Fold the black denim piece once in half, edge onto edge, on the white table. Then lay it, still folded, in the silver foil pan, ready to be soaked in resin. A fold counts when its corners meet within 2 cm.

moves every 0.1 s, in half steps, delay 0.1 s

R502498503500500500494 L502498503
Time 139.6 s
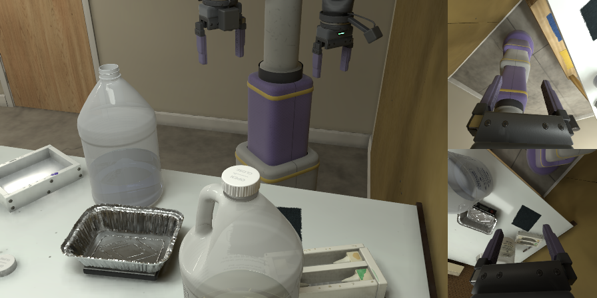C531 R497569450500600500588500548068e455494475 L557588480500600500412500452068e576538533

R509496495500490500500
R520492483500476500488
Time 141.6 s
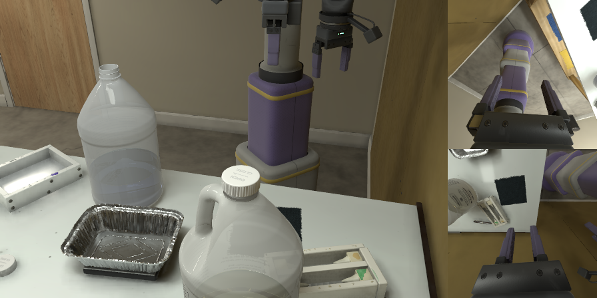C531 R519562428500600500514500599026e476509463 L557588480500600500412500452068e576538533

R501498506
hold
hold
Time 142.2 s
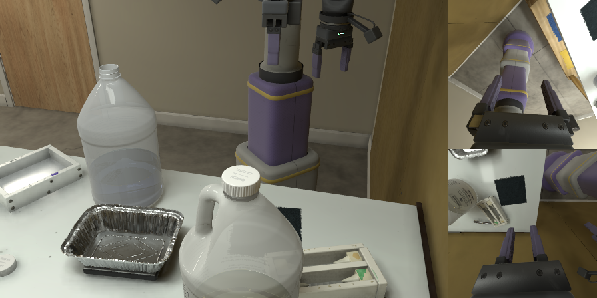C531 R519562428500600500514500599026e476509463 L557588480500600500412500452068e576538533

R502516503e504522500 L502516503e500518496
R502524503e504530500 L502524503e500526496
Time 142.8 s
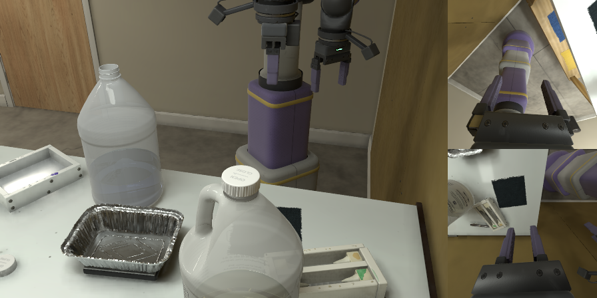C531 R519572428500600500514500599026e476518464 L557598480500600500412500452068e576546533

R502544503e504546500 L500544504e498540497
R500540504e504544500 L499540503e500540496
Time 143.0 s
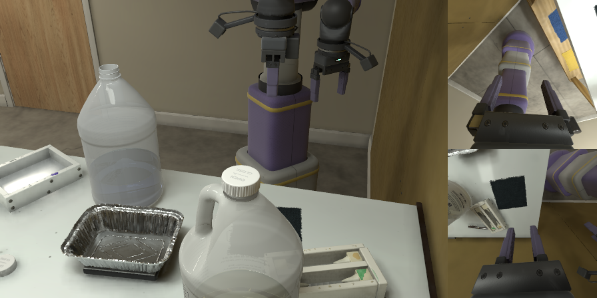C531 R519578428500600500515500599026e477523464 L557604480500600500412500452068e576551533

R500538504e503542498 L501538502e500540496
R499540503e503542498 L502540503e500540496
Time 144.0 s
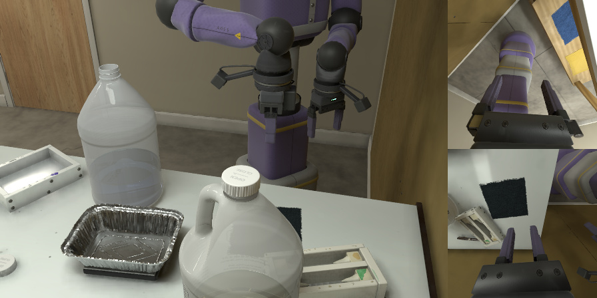C531 R519601428500600500515500599026e476547464 L557627480500600500412500452068e576574533

R499540503e503544498 L502542503e500540496
R500538504e503544498 L502540503e500540496
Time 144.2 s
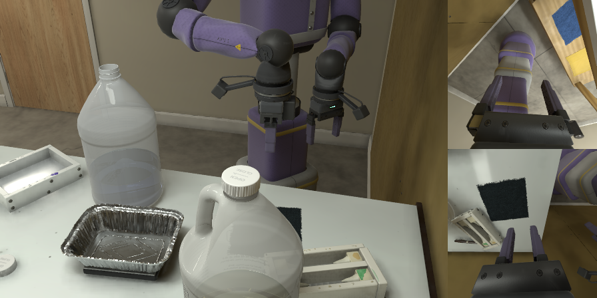C531 R519606428500600500515500599026e477551464 L557631480500600500412500452068e576579533

R500538504e503542498 L499538503e500540496
R501536502e503540498 L499536503e500540496
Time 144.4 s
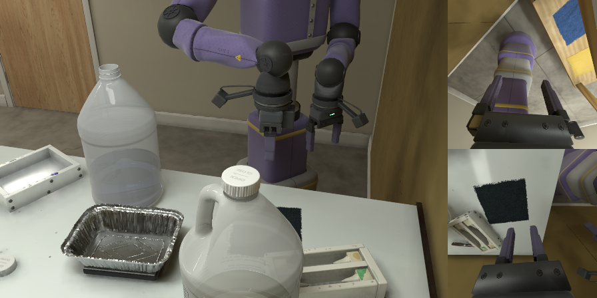C531 R519610428500600500514500599026e476556464 L557636480500600500412500452068e576583533

R501536502e503542498 L501536502e500540496
R500538504e503542498 L502540503e500540496
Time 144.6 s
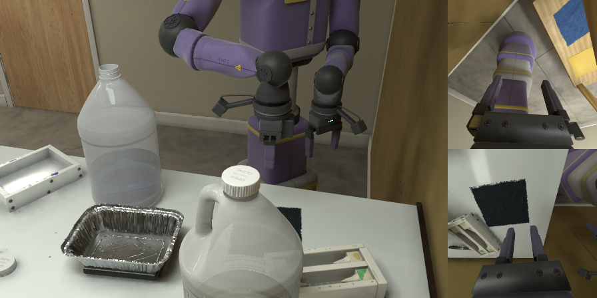C531 R519614428500600500515500599026e476561464 L557640480500600500412500452068e576588533

R500540504e503542498 L502540503e500540496
R499538503e503542498 L500538504e500540496
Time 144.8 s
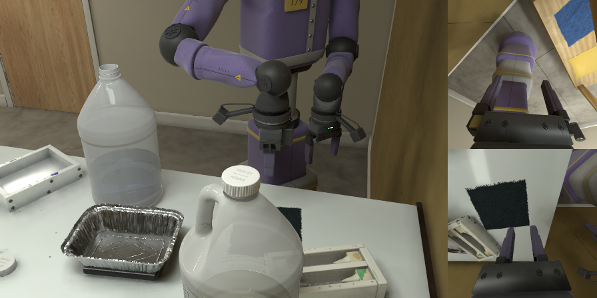C531 R519619428500600500514500599026e476565464 L557645480500600500412500452068e576592533

R501534502e502540496 L499534503e500540496
R502528503e501538497 L501528502e501540495
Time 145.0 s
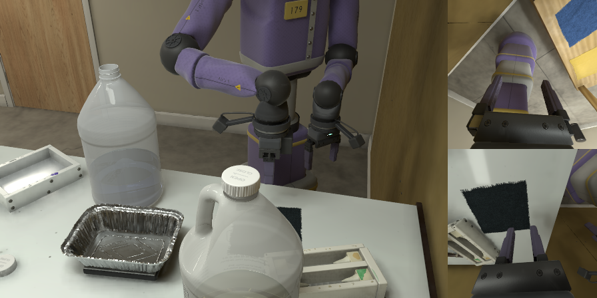C531 R519623428500600500514500599026e476570464 L557649480500600500412500452068e576597533

R500520504e501532497 L501520502e501532495
R499510503e502518499 L501512502e500518496
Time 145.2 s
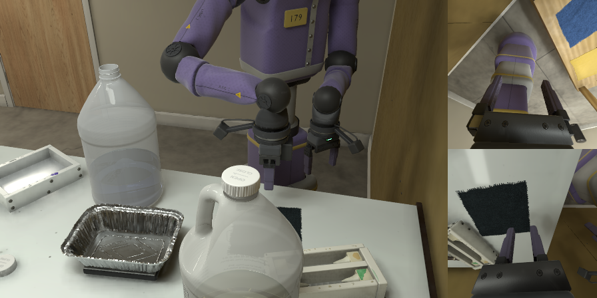C531 R519626428500600500514500599026e476574464 L557652480500600500412500452068e577602533

hold
hold
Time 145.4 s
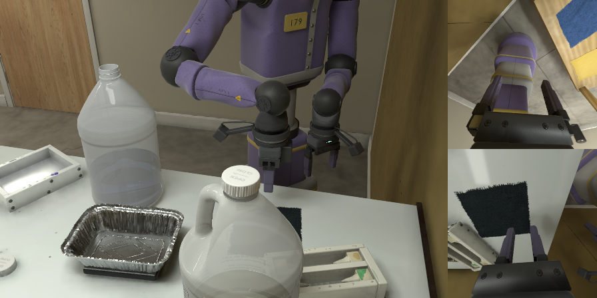C531 R519627428500600500514500599026e476576464 L557653480500600500412500452068e577604533

R502518503
R502538503
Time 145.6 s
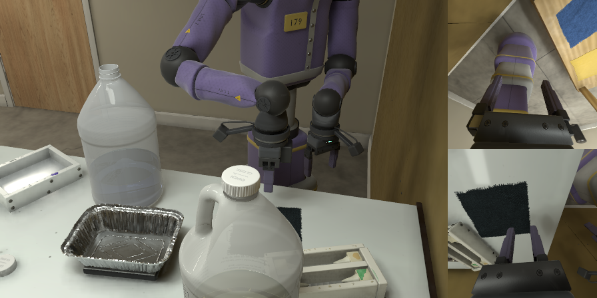C531 R519628428500600500515500599026e476576464 L557653480500600500412500452068e577604533

R501546502
R502546503
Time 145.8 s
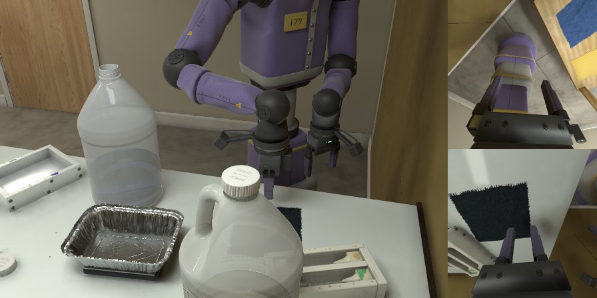C531 R519633428500600500514500599026e477578464 L557653480500600500412500452068e577604533

R502538503
R501530502
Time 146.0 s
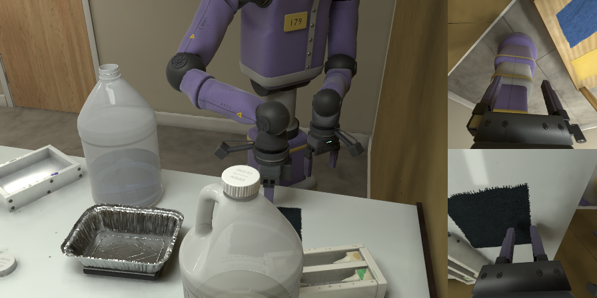C531 R520638428500600500514500599026e478580465 L557653480500600500412500452068e577604533

R499522503
R500516504
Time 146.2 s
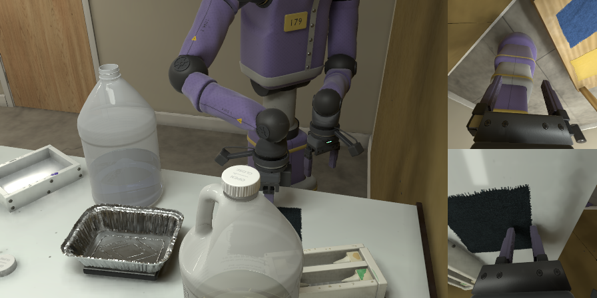C531 R520641428500600500515500599026e479581465 L557653480500600500412500452068e577604533

R499510503
R501506502
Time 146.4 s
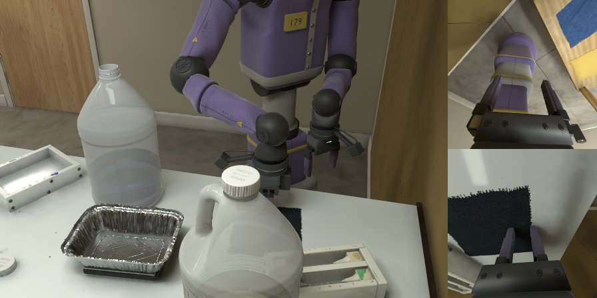C531 R520643428500600500515500599026e480582465 L557653480500600500412500452068e577604533

hold
R499506503
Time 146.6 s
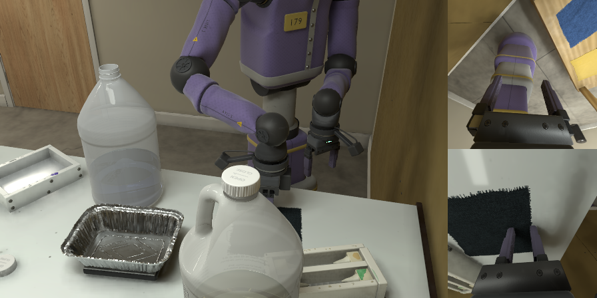C531 R520643428500600500514500599026e480582465 L557653480500600500412500452068e577604533

L501500502
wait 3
R499504503500500500490
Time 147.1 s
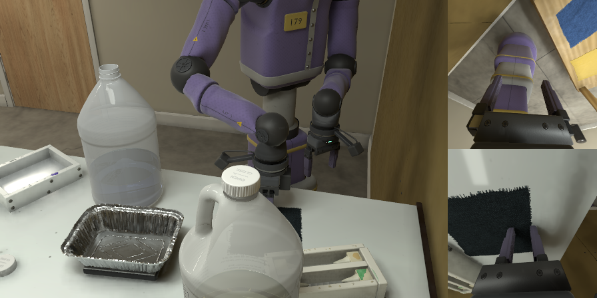C531 R520643428500600500514500599026e480582465 L557653480500600500412500452068e576604533

R499504503500500500490
R501504502500500500490
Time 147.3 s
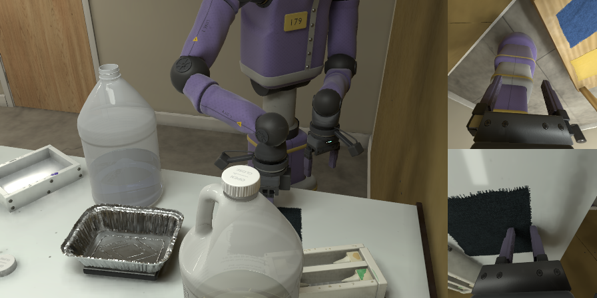C531 R520643428500600500514500599020e480582465 L557653480500600500412500452068e576604533

R500504504500500500492
R501504506500500500492
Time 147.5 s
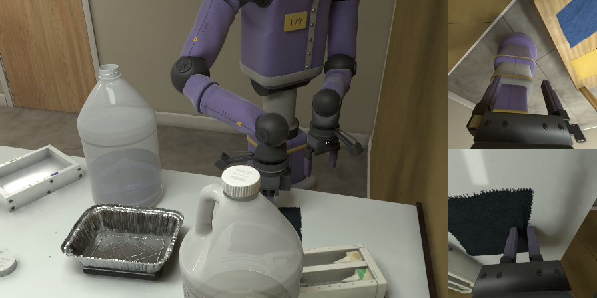C531 R520643427500600500514500599010e480582465 L557653480500600500412500452068e576604533

hold
R500504504
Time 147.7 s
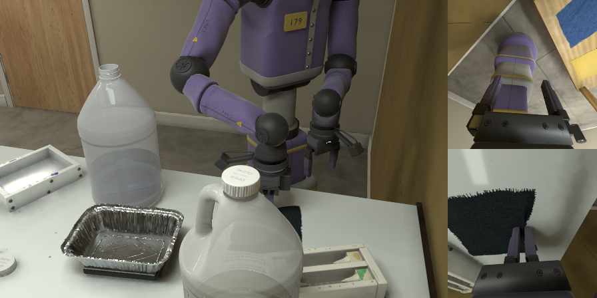C531 R520643427500600500514500599008e480582466 L557653480500600500412500452068e577604533

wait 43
R500500504
R498482501
R499462494500500500495
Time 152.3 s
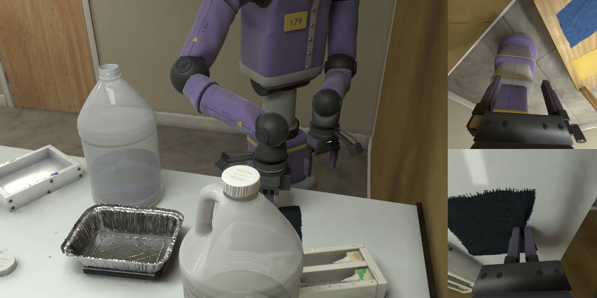C531 R520643428500600500514500599007e480582465 L557653480500600500412500452068e577604533

R498452480
R495456468
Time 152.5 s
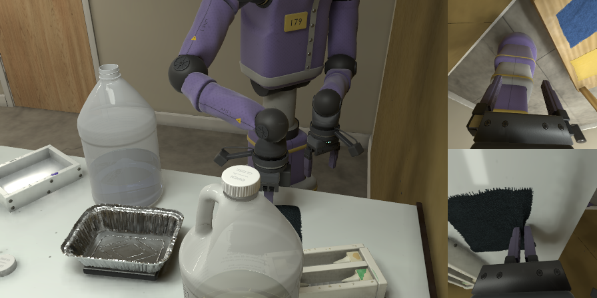C531 R519639426500600500514500599002e479580465 L557653480500600500412500452068e577604533

R494466457
R494476455
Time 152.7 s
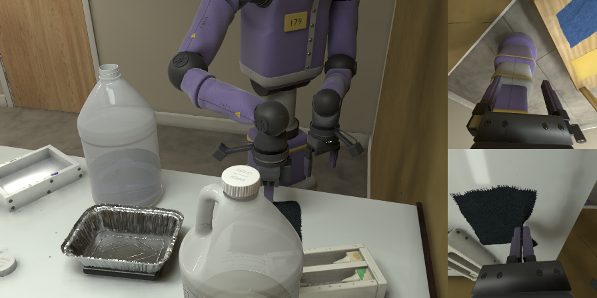C531 R519634423500600500514500599002e480578463 L557653480500600500412500452068e577604533

R497486474
R499494494
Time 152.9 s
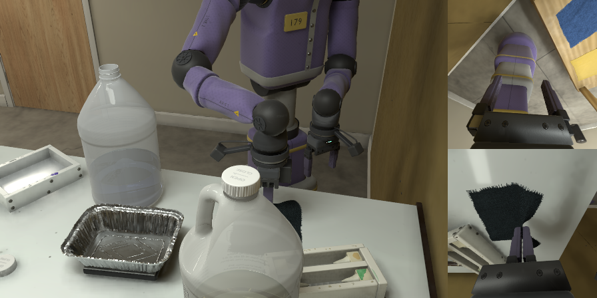C531 R518632417500600500514500599002e483577461 L557653480500600500412500452068e577604533

hold
hold
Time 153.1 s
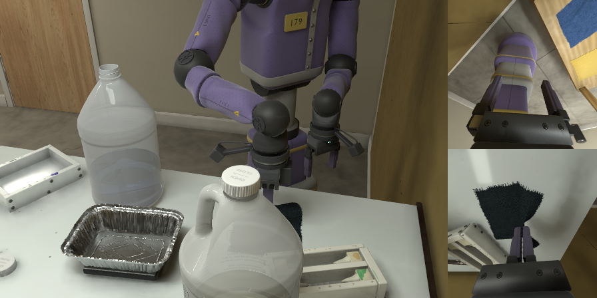C531 R518631416500600500514500599002e483577460 L557653480500600500412500452068e577604533

hold
hold
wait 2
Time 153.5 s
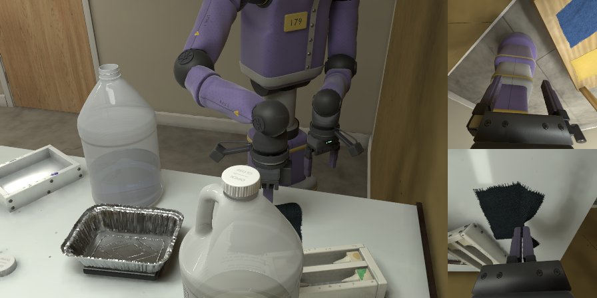C531 R518631416500600500514500599002e483577460 L557653480500600500412500452068e577604533

R499504487
R497508471
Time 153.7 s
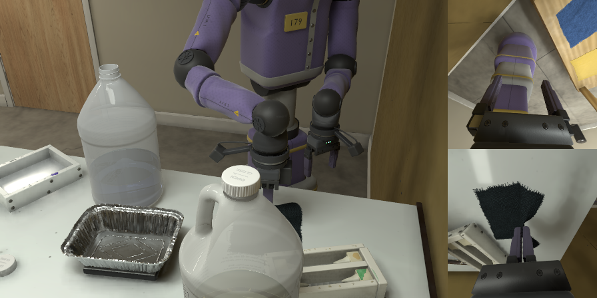C531 R518631416500600500514500599002e483577460 L557653480500600500412500452068e577604533

R498512464
R498514464
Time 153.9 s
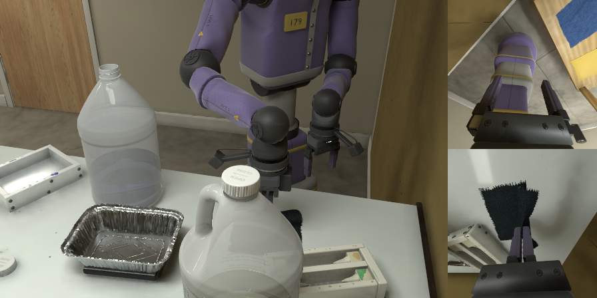C531 R517633411501600501514499599002e486577459 L557653480500600500412500452068e577604533

R496516470
R498520476
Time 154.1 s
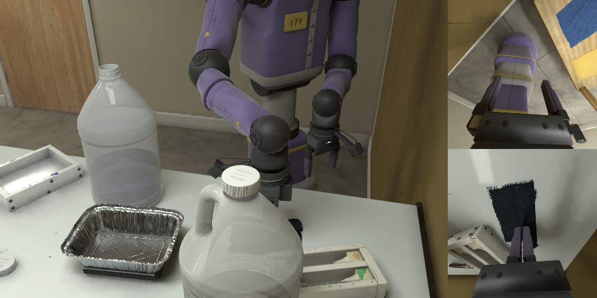C531 R517635407501600501514499599002e491576457 L557653480500600500412500452068e577604533

R497524483
R498522489498500501532
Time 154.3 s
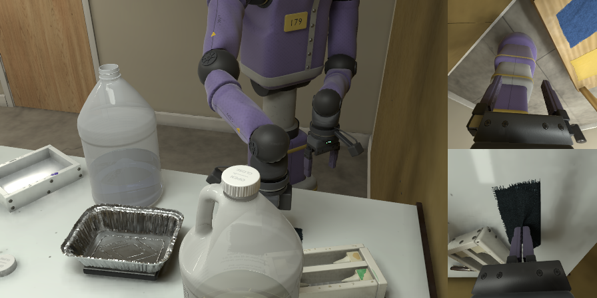C531 R517638404501600501514499599002e495576456 L557653480500600500412500452068e577604533

R500512496
hold
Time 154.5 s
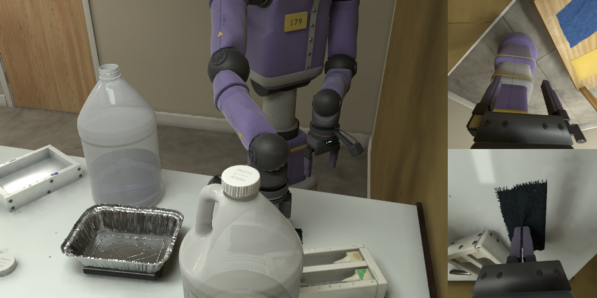C531 R516640403500600501514499599002e500575455 L557653480500600500412500452068e577604533

hold
hold
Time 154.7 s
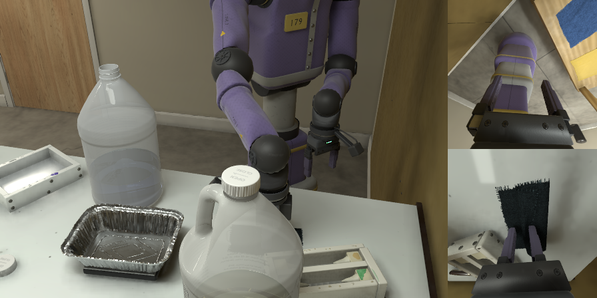C531 R517640402500600500514500599029e502574454 L557653480500600500412500452068e577604533

R500496507
R500492507500500500518
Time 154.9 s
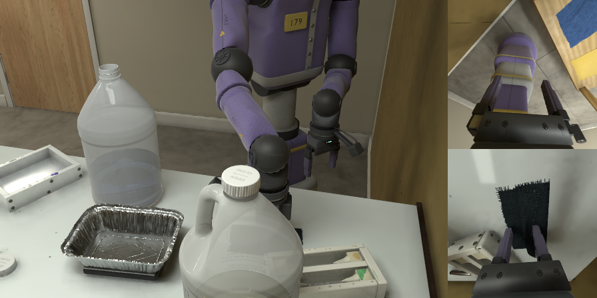C531 R516640403500600500514500599034e502574454 L557653480500600500412500452068e577604533

R502474508
R507456512499500503520
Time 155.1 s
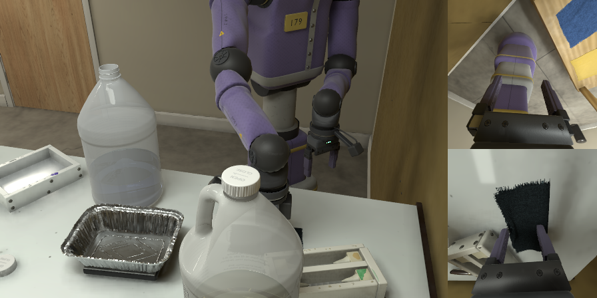C531 R516639403500600500514500599052e501574454 L557653480500600500412500452068e577604533

R518450519502500511500
R526454524503500517500
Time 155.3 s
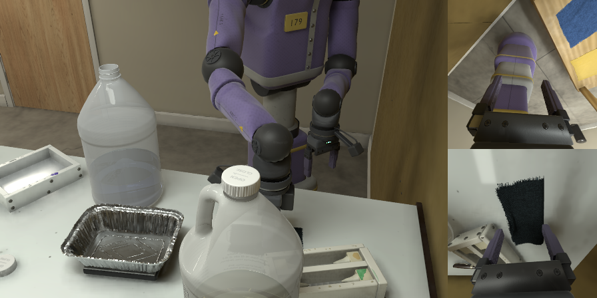C531 R517634404498600500514500599068e497574455 L557653480500600500412500452068e577604533

R519470517
R507488508500500504500
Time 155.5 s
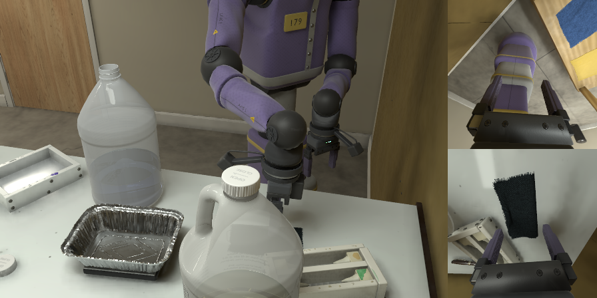C531 R520630406492600501514500599068e497574454 L557653480500600500412500452068e577604533

hold
hold
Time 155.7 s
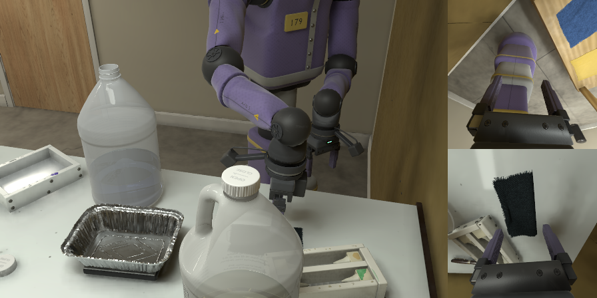C531 R521629406491600501514500599068e497574454 L557653480500600500412500452068e577604533

R492524507498500489500
R485548511498500480500
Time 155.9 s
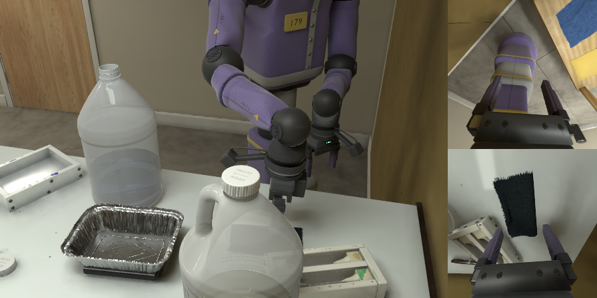C531 R520630406492600501514500599068e497574454 L557653480500600500412500452068e577604533

R487552510
R494546506
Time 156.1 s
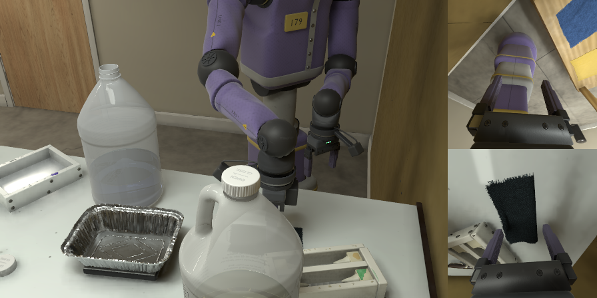C531 R518637406499600500514500599068e495576456 L557653480500600500412500452068e577604533

R499532505
R500516504
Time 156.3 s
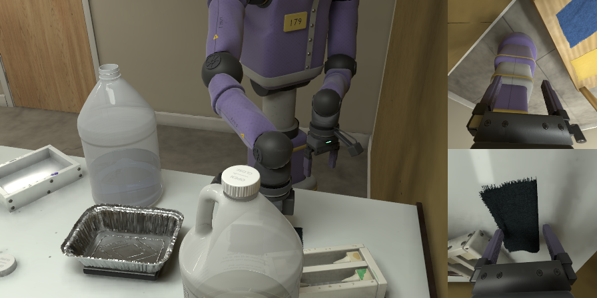C531 R518642406500600501514499599068e497577456 L557653480500600500412500452068e577604533

R500506504
hold
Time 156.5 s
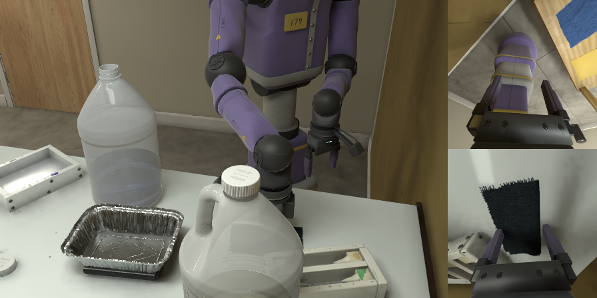C531 R518643406500600500514500599068e499577456 L557653480500600500412500452068e577604533

hold
R499504505502500499460
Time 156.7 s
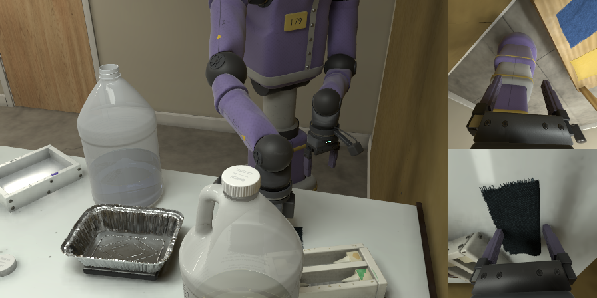C531 R518643406500600499514501599068e499577456 L557653480500600500412500452068e576604533

R499504505502500499460
R500504507503500501460
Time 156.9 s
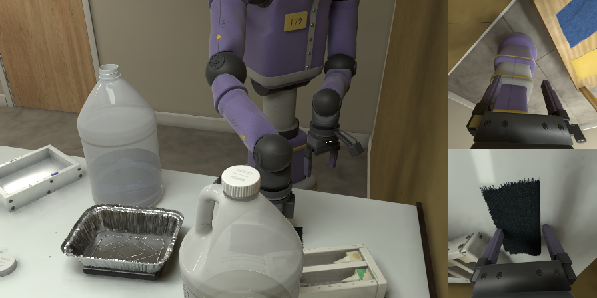C531 R518643406500600499514501599061e499577456 L557653480500600500412500452068e576604533

R501504509503500501490
R499504510503500501490
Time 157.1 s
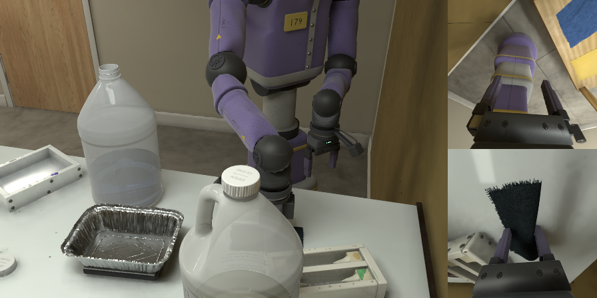C531 R518643406500600499514501599032e499577456 L557653480500600500412500452068e576604533

R499504510503500501490
R500504507502500499490
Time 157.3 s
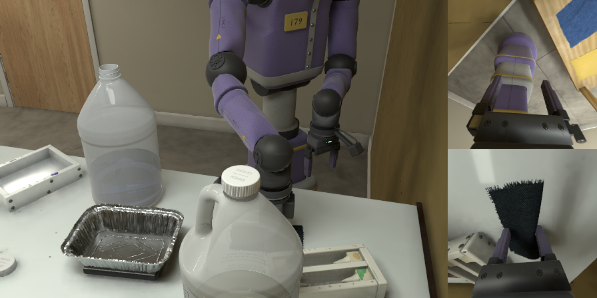C531 R518643406500600499514501599036e499577456 L557653480500600500412500452068e576604533

R501504509502500499490
R499504510503500501490
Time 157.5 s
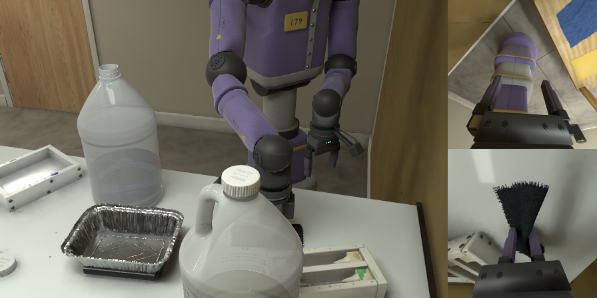C531 R518643406500600499514501599025e499577456 L557653480500600500412500452068e576604533

R498504508503502501490
R500504507503502501494
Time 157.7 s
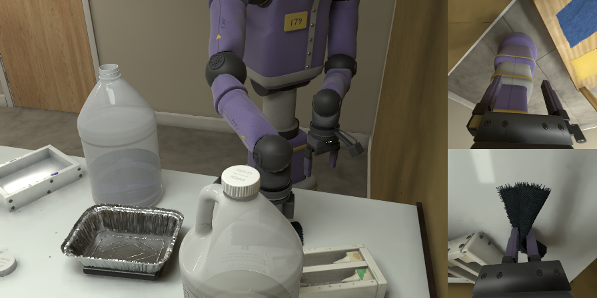C531 R518643406500600499514500599012e499577456 L557653480500600500412500452068e576604533

R500504507500500500494
R500504507500500500494
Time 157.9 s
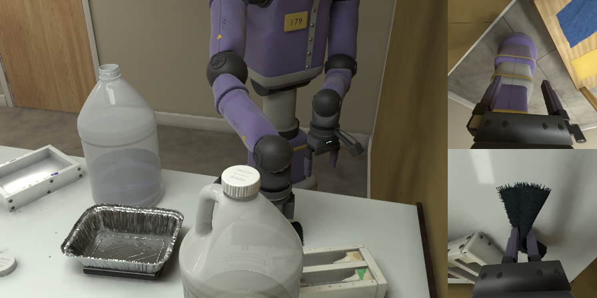C531 R518643406500600500515500599010e499577456 L557653480500600500412500452068e576604533

R498504508
hold
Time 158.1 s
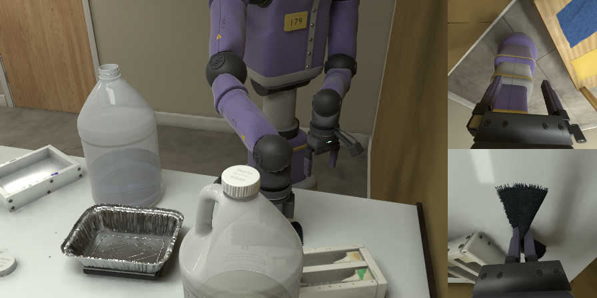C531 R518643406500600500515500599006e499577456 L557653480500600500412500452068e576604533

hold
hold
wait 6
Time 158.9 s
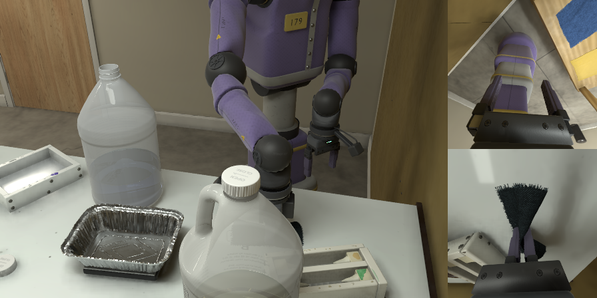C531 R518643406500600500515500599006e499577456 L557653480500600500412500452068e576604533

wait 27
R499500505
R499482505
R499456505
